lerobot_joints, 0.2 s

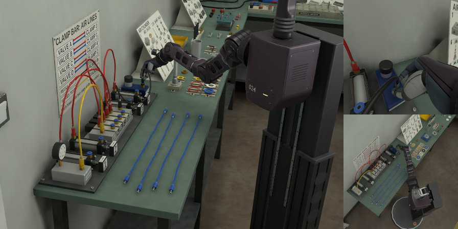R joints -19 45 88 54 42 -58 17, 112 -767 106, 52 -1 -85, -9 -100 -4, 9, tips 11 24 104, 13 54 105, 5 37 59, -8 33 53, -18 32 48. Torso joints 769. Base. Camera 1131 990 924, -50 -74 -45, -84 55 3
{"j1.pos": -18.7, "j2.pos": 45.4, "j3.pos": 88.0, "j4.pos": 54.5, "j5.pos": 41.7, "j6.pos": -58.4, "j7.pos": 16.6, "grip.pos": 11, "thumb_x.pos": 11.4, "thumb_y.pos": 23.6, "thumb_z.pos": 104.3, "index_x.pos": 13.1, "index_y.pos": 53.9, "index_z.pos": 105.2, "middle_x.pos": 5.4, "middle_y.pos": 36.6, "middle_z.pos": 59.1, "ring_x.pos": -8.1, "ring_y.pos": 33.4, "ring_z.pos": 52.5, "little_x.pos": -17.8, "little_y.pos": 32.3, "little_z.pos": 48.4, "t1.pos": 769.0, "forward.pos": 0.0, "left.pos": 0.0, "turn_left.pos": 0.0}

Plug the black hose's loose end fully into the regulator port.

{"j1.pos": -18.9, "j2.pos": 44.3, "j3.pos": 87.5, "j4.pos": 56.5, "j5.pos": 41.6, "j6.pos": -57.2, "j7.pos": 15.2, "grip.pos": 10, "thumb_x.pos": 11.3, "thumb_y.pos": 24.1, "thumb_z.pos": 104.3, "index_x.pos": 13.2, "index_y.pos": 53.1, "index_z.pos": 105.1, "middle_x.pos": 5.4, "middle_y.pos": 36.7, "middle_z.pos": 61.1, "ring_x.pos": -8.1, "ring_y.pos": 33.6, "ring_z.pos": 54.1, "little_x.pos": -17.6, "little_y.pos": 32.9, "little_z.pos": 49.6, "t1.pos": 769.1, "forward.pos": 0.0, "left.pos": 0.0, "turn_left.pos": 0.0}
